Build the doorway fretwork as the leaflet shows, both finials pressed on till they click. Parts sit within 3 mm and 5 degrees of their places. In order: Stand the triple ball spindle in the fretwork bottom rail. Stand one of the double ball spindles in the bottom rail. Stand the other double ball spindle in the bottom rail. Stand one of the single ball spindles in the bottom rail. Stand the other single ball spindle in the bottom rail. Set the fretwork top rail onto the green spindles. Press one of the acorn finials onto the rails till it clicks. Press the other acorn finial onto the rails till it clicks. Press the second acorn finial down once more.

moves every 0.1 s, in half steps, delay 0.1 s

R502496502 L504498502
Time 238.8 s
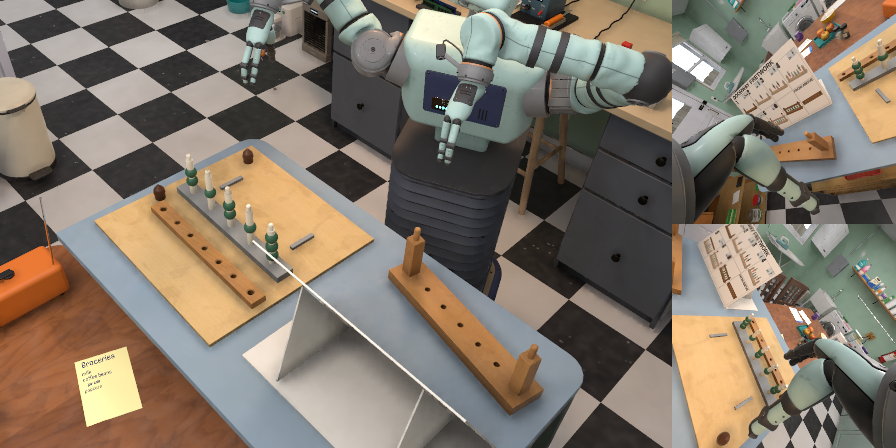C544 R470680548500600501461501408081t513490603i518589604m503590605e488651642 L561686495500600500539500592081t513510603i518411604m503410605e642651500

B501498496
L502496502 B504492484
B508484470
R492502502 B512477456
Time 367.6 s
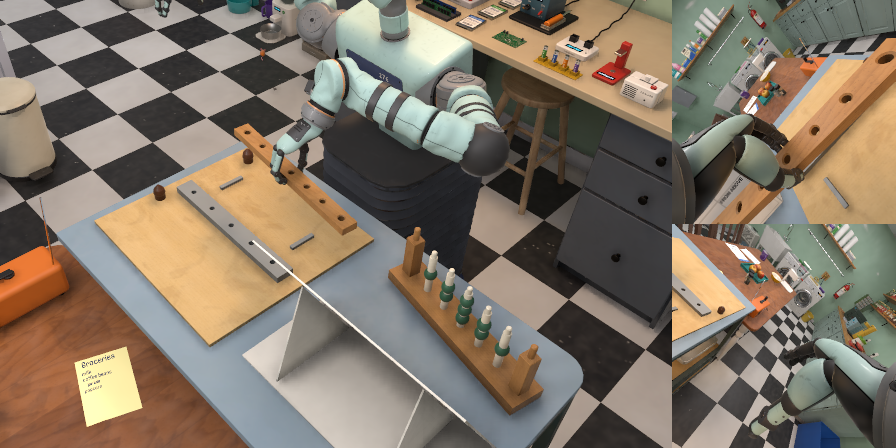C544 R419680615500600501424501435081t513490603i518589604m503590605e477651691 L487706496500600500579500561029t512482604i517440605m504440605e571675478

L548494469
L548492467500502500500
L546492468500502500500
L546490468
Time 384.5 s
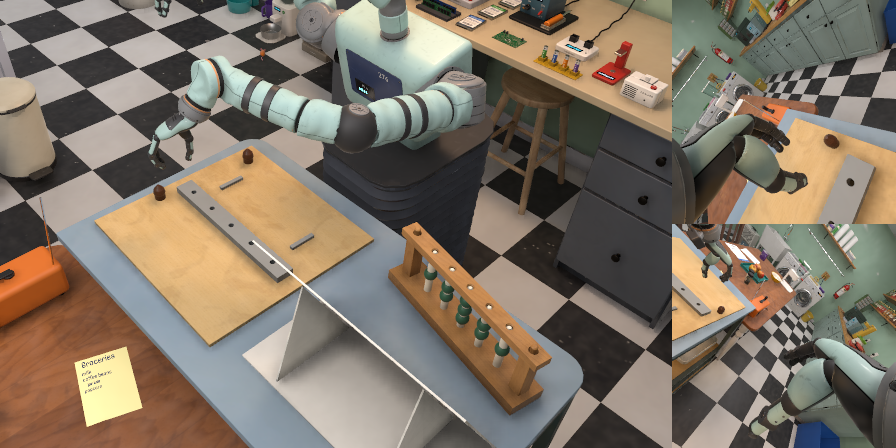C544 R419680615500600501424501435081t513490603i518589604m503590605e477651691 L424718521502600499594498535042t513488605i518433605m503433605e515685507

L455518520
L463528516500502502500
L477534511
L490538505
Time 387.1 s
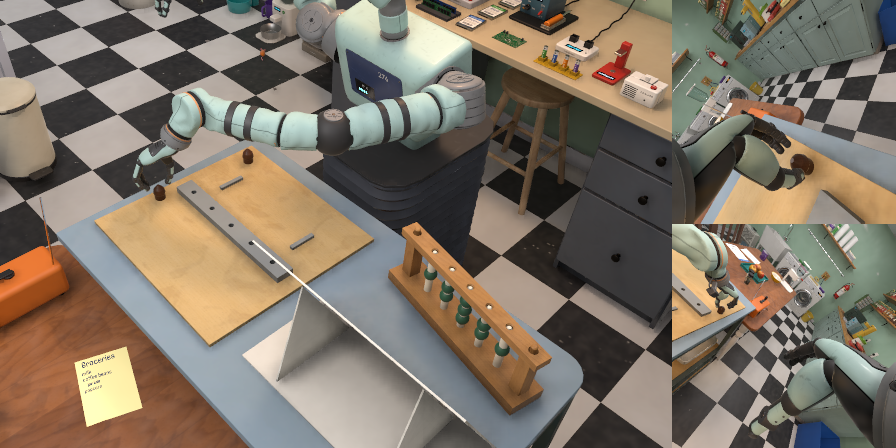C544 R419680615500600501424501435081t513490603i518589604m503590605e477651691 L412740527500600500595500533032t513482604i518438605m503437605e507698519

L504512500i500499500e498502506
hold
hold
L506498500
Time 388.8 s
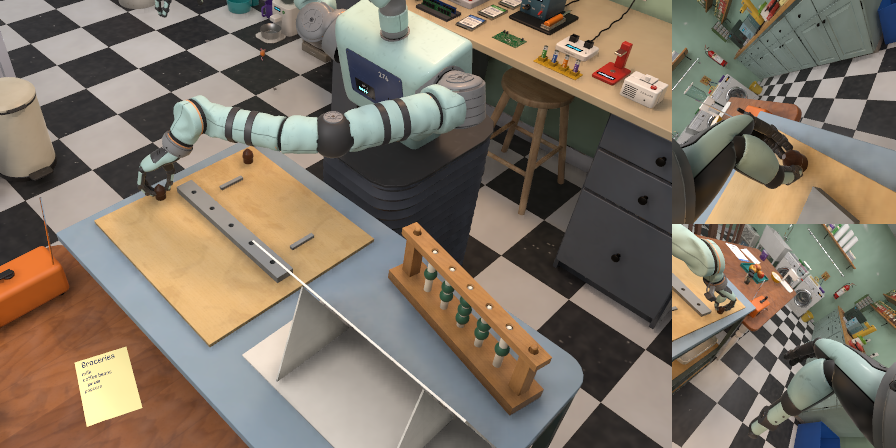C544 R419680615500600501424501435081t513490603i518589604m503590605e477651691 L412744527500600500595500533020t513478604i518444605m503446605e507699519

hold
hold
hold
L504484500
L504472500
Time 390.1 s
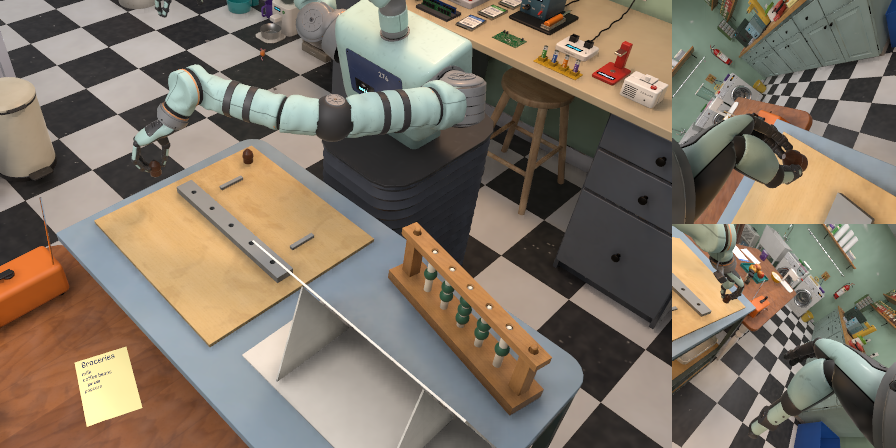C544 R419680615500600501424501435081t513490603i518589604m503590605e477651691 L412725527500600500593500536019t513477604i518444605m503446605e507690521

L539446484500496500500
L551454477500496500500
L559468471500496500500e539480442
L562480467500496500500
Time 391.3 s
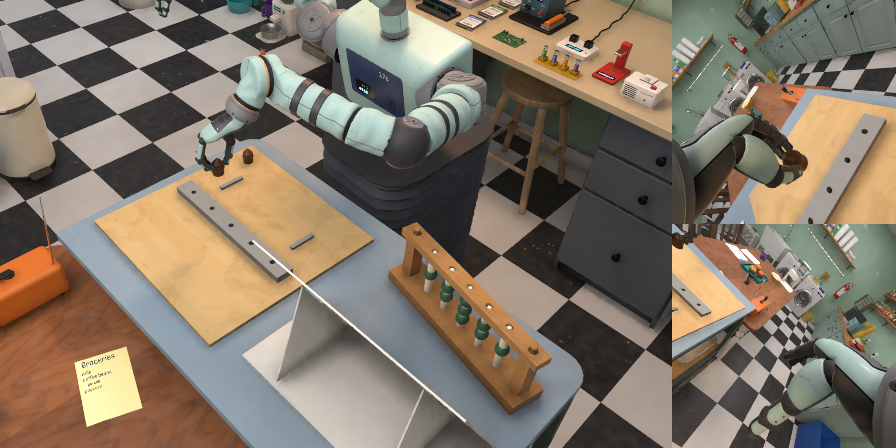C544 R419680615500600500424501435081t513490603i518589604m503590605e477651691 L452708505499600500589501545019t513477604i518444605m503446605e538680487

L582484456500494498500
L586484453502494498500
L590484455502494498500
L590484457500494498500
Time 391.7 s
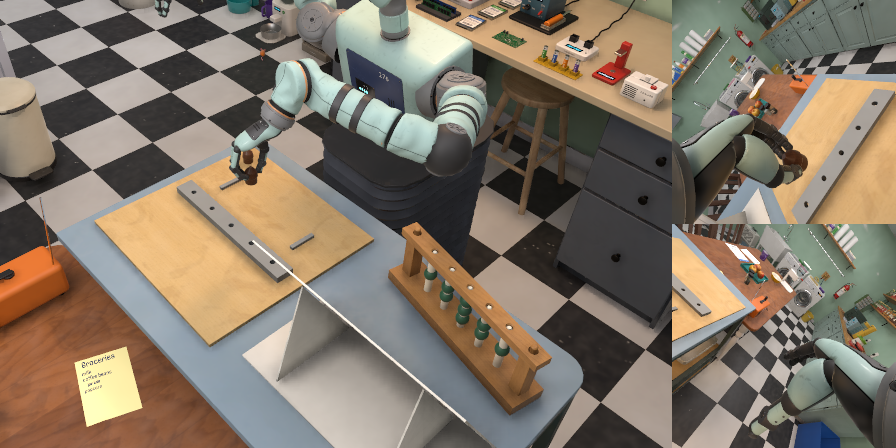C544 R419680615500600500424501435081t513490603i518589604m503590605e477651691 L470705495499600500587501549019t513477604i518444605m503446605e556678480

L588482455500494498500
L586478453502494498500
L588478453502494498500
L590480453500494498500
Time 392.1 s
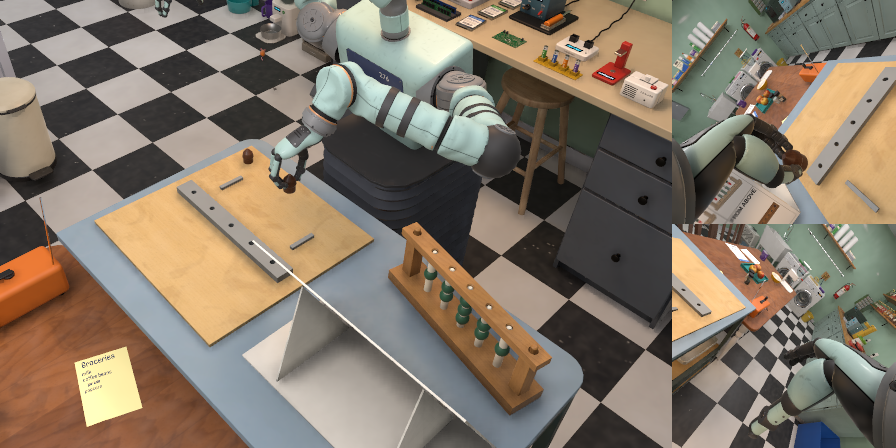C544 R419680615500600500424501435081t513490603i518589604m503590605e477651691 L488701485499600500585501553019t513477604i518444605m503446605e576676477

L587482449500494498500
L585486443502494498500
L579490440
L577494436500494498500
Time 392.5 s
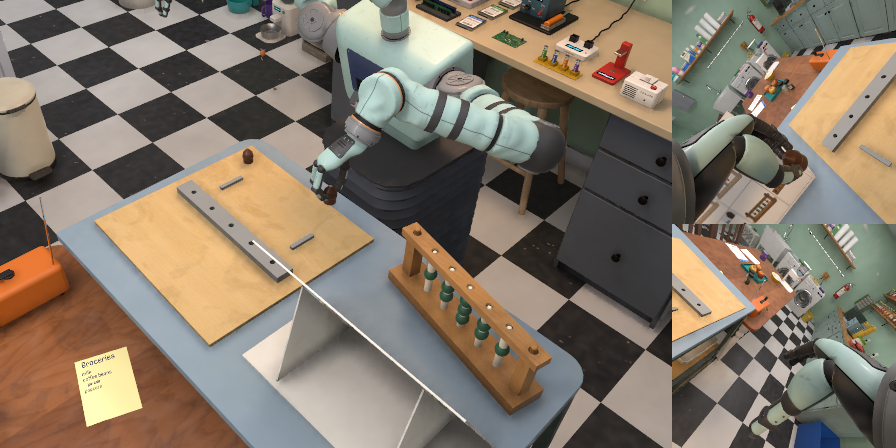C544 R419680615500600500424501435081t513490603i518589604m503590605e477651691 L507698473499600500583500556019t513477604i518444605m503446605e596675480

L577496434
L575498436500494500500
L573500440500492500500
L573502444500494498500
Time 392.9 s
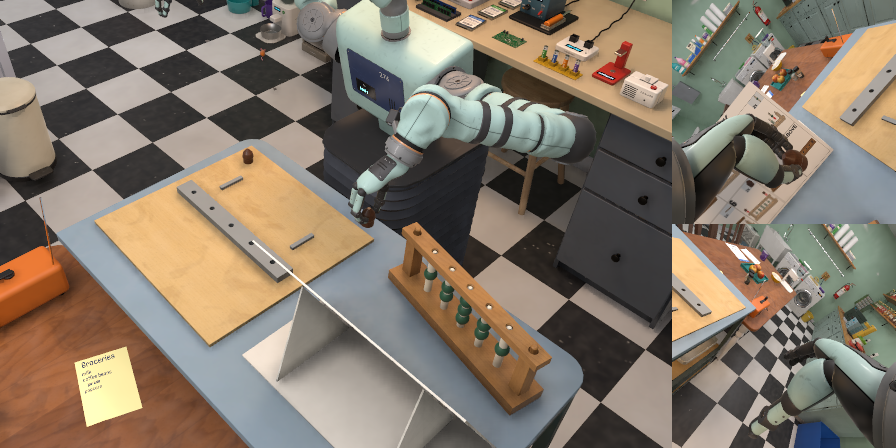C544 R419680615500600501424501435081t513490603i518589604m503590605e477651691 L524698459499600501580500560019t513477604i518444605m503446605e611675487

L573500442498494498500
L571498440498494500500
L569496438500494500500
L569496438
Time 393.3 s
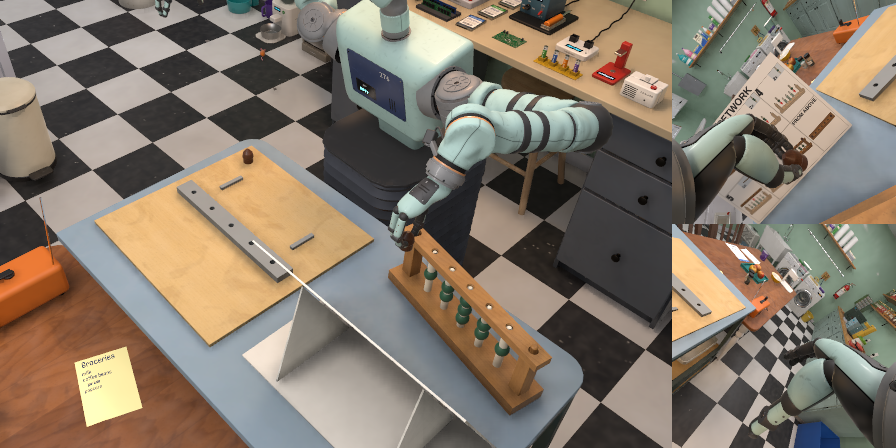C544 R419680615500600501424501435081t513490603i518589604m503590605e477651691 L539699445500600500577500563019t513477604i518444605m503446605e620673493

L567498442500496500500
L565496447498494500500
L565496449498494498500
L563498449500494498500
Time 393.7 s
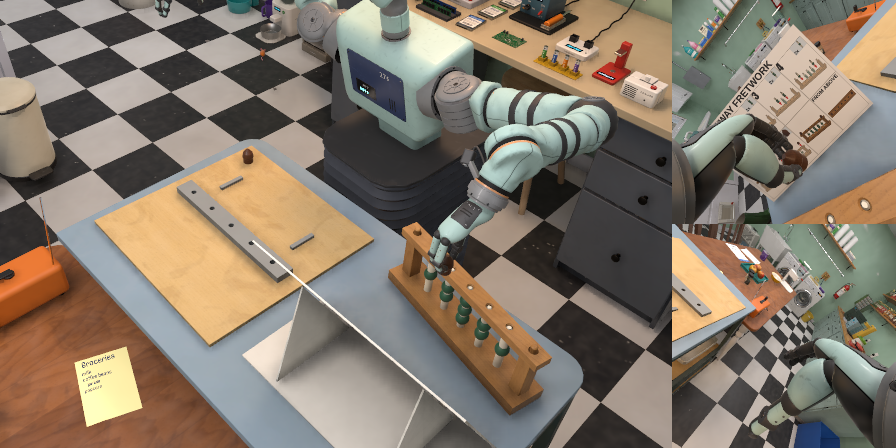C544 R419680615500600501424501435081t513490603i518589604m503590605e477651691 L554699432499600501575500566019t513477604i518444605m503446605e623673496

L562500453500494500500t501495499i500503500m500502500
L560500459
L554498461498496498500
L550496459498494498500
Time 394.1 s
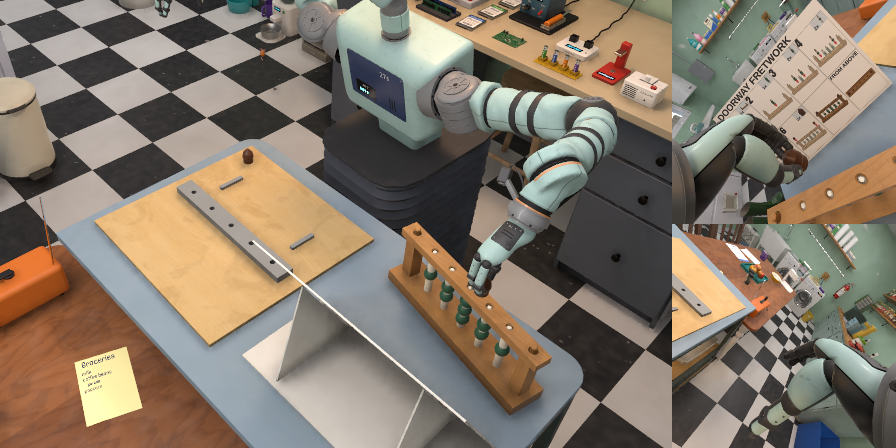C544 R419680615500600501424501435081t513490603i518589604m503590605e477651691 L567699421499600501573500568019t513477604i518444605m503446605e623673496

L548496457
L546498460500496500500
L542498464
L540498466498496498500
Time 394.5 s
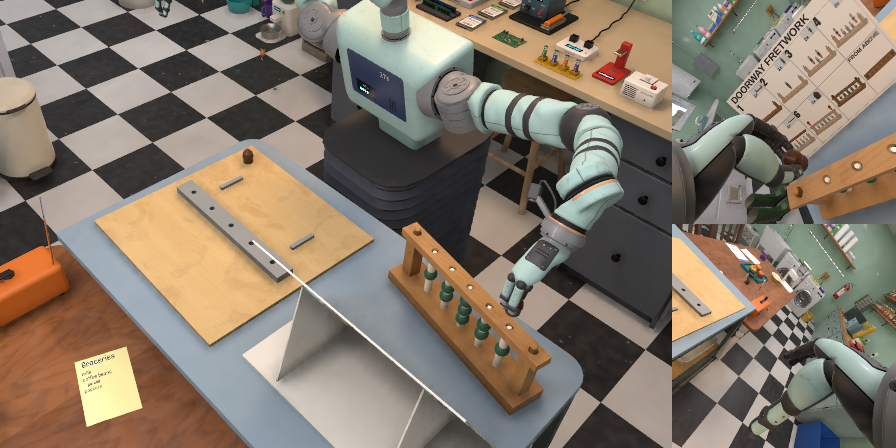C544 R419680615500600501424501435081t513490603i518589604m503590605e477651691 L578699411499600501571499571019t513477604i518445605m503446605e620674493

L538504470498496498500
L531514474
L519524485498498500500
L510530493498496500500
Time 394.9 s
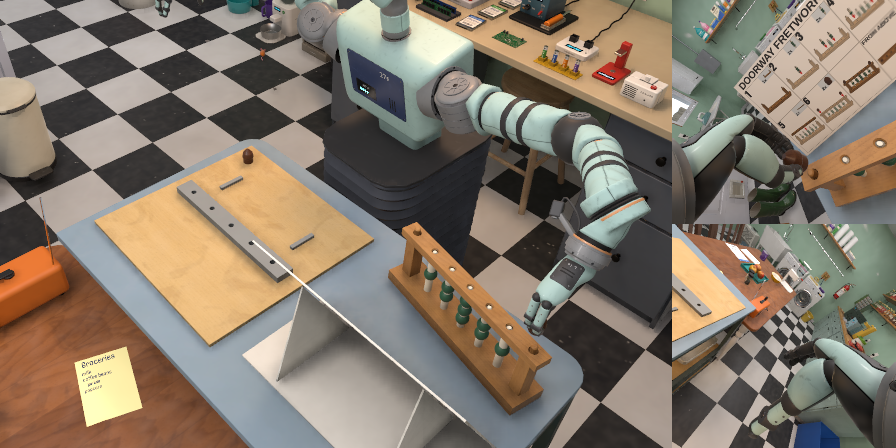C544 R419680615500600501424501435081t513490603i518589604m503590605e477651691 L585702404499600501570500572019t513477604i518445605m503446605e616677489

L502526500
L500520504
L500510504
L500502502500498500500
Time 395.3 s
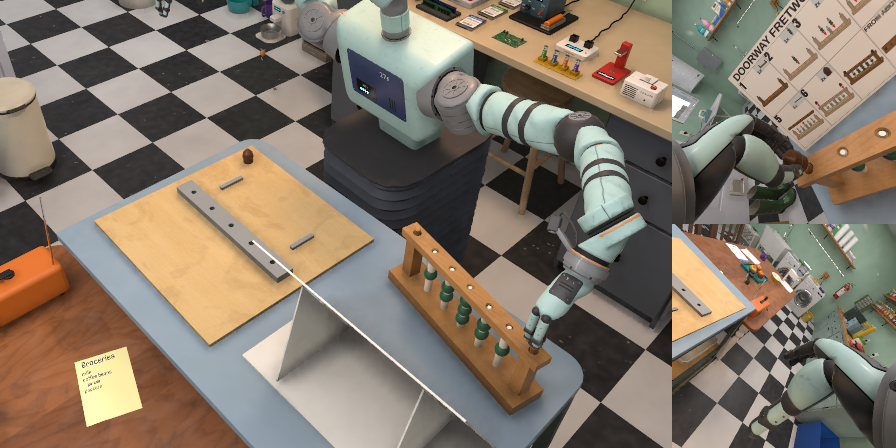C544 R419680615500600501424501435081t513490603i518589604m503590605e477651691 L586708404500600500568500573019t513477604i518445605m503446605e617677490

hold
hold
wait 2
L498494504
L496494506
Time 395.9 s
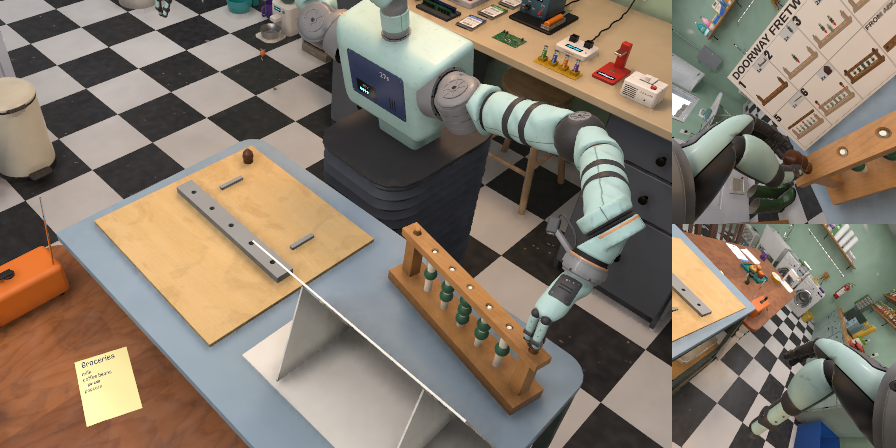C544 R419680615500600501424501435081t513490603i518589604m503590605e477651691 L586709404500600500568500573019t513477604i518445605m503446605e617677490

hold
hold
L506498500
L510500499
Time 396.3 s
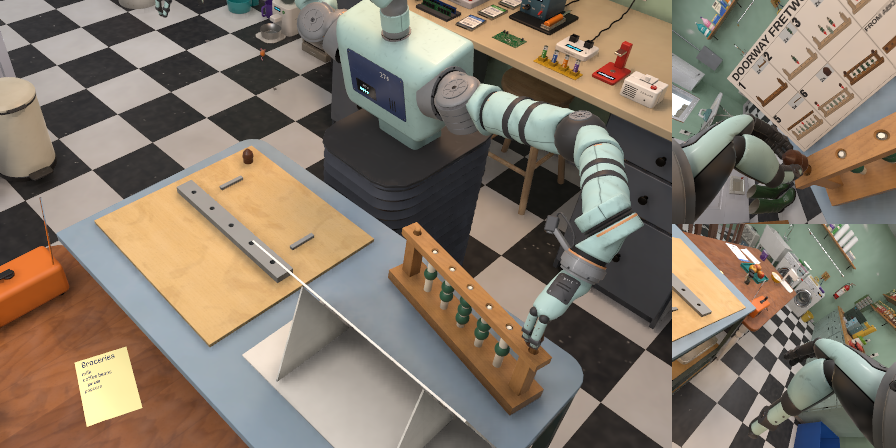C544 R419680615500600501424501435081t513490603i518589604m503590605e477651691 L585708404500600500568500573019t513477604i518445605m503446605e618677490

L508504502
L506504502
hold
hold
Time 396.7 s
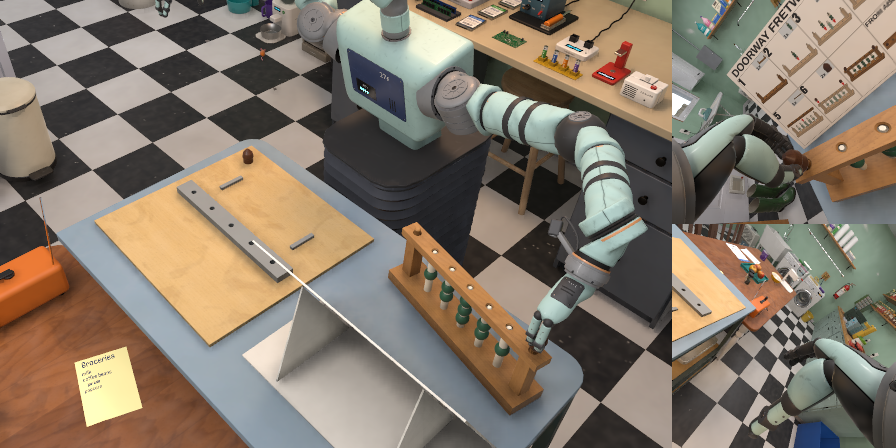C544 R419680615500600501424501435081t513490603i518589604m503590605e477651691 L587710403500600500568500573019t513477604i518445605m503446605e618677490

hold
L498494504
L498494502
L498494502
hold
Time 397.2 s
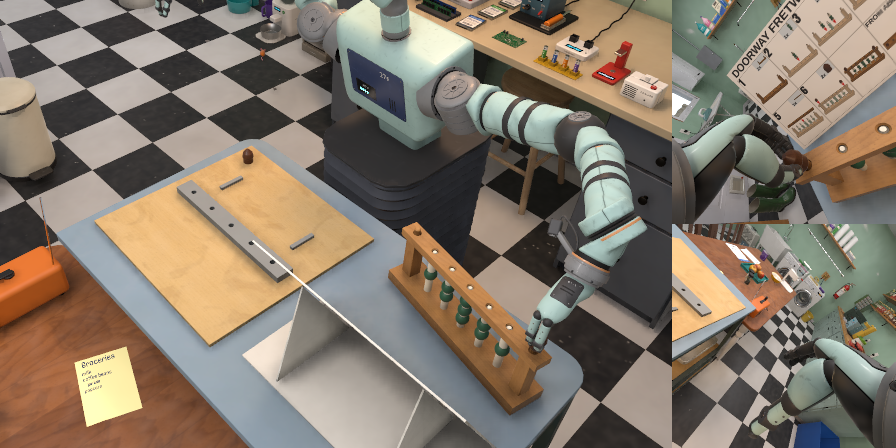C544 R419680615500600501424501435081t513490603i518589604m503590605e477651691 L587710403500600500568500573019t513477604i518445605m503446605e617677490

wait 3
L500498504
L500500502
hold
L500498502
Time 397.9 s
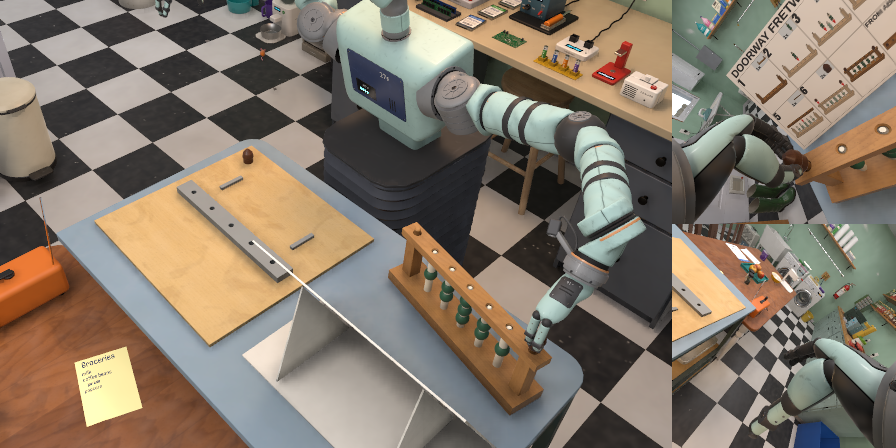C544 R419680615500600501424501435081t513490603i518589604m503590605e477651691 L586710403500600500568500573019t513477604i518445605m503446605e617677490

L500500502
L500500504
L500500504
hold
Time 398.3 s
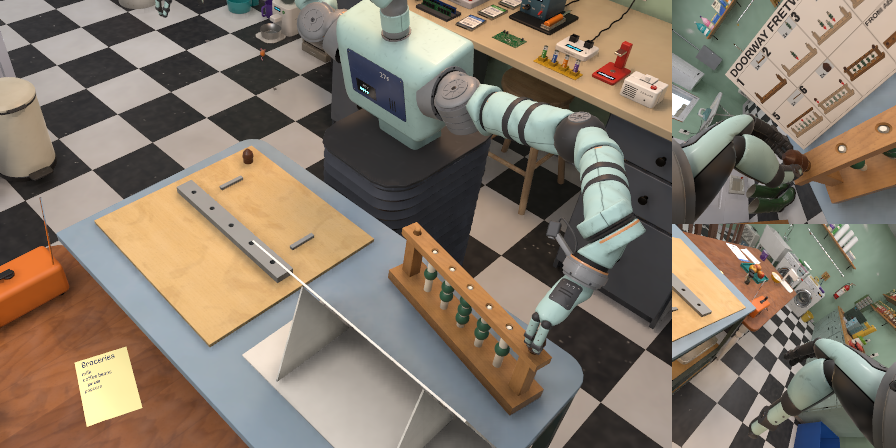C544 R419680615500600501424501435081t513490603i518589604m503590605e477651691 L586711403500600500568500573019t513477604i518445605m503446605e618677490

L502498504
hold
L500498502
hold
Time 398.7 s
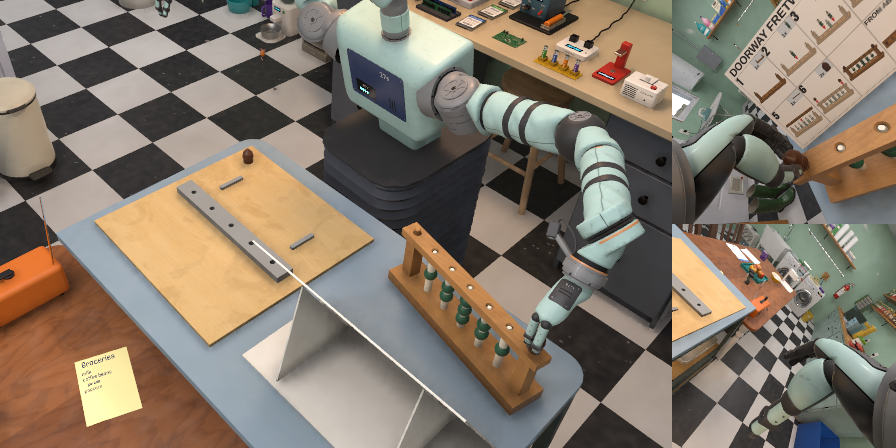C544 R419680615500600501424501435081t513490603i518589604m503590605e477651691 L586711404500600500568500573019t513477604i518445605m503446605e618677490

hold
hold
Lt500491498i500506499m500504499
L500500502t501485495i499510497m501506498
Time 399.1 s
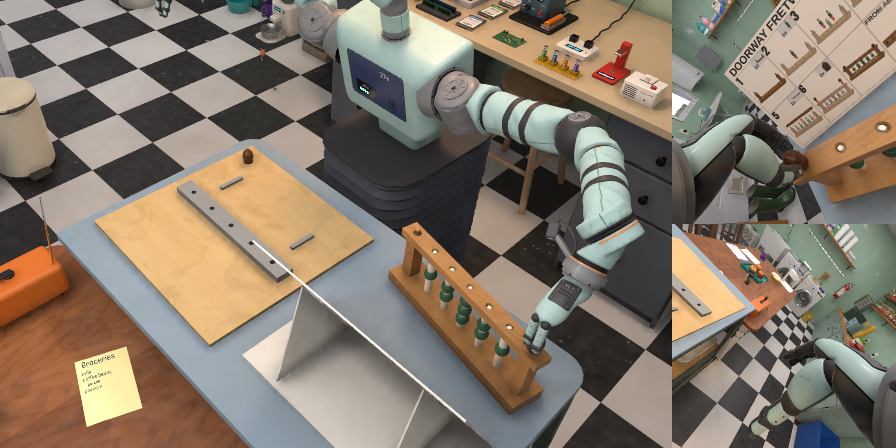C544 R419680615500600501424501435081t513490603i518589604m503590605e477651691 L586711403500600500568500573019t513477604i518445605m503446605e618677490

L502500502t501482494i499512496
L502500504t501481494i499513496m500507498
L502500504m500508497
L502500502t502482494
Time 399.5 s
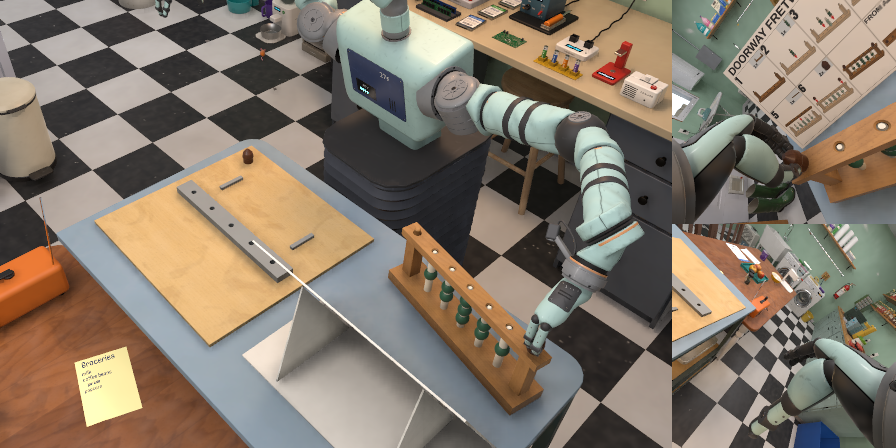C544 R419680615500600501424501435081t513490603i518589604m503590605e477651691 L586712403500600501568500573017t512476604i518446605m503447606e618677490

hold
L502498502
L502500502
L502502502
